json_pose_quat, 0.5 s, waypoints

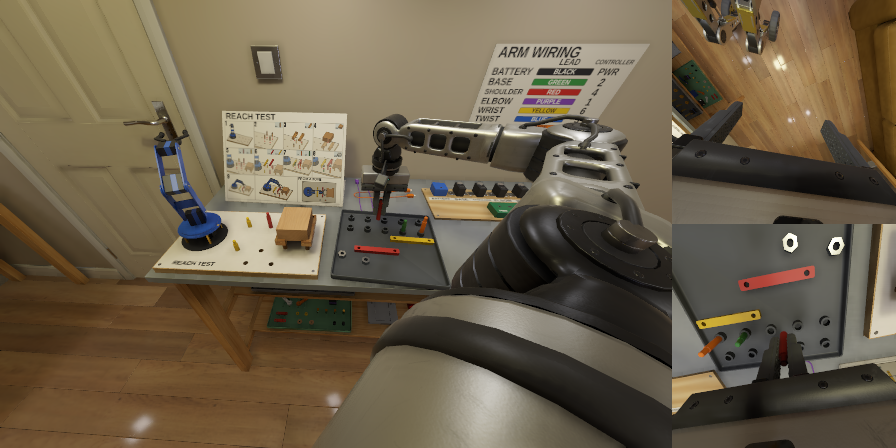R 339 -514 90, 0 0 -100, 78 62 0, 11. L 236 327 343, 0 0 -100, 0 100 0, 110. Base. Head -48 40. Camera 96 -64 454, 51 -57 -64, -75 -67 0
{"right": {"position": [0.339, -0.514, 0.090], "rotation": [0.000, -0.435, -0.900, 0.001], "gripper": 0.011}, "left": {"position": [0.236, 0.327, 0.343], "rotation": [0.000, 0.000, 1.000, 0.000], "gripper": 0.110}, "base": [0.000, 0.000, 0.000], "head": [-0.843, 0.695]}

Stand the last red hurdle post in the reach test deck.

{"right": {"position": [0.438, -0.362, 0.145], "rotation": [0.001, -0.435, -0.901, 0.001], "gripper": 0.000}}
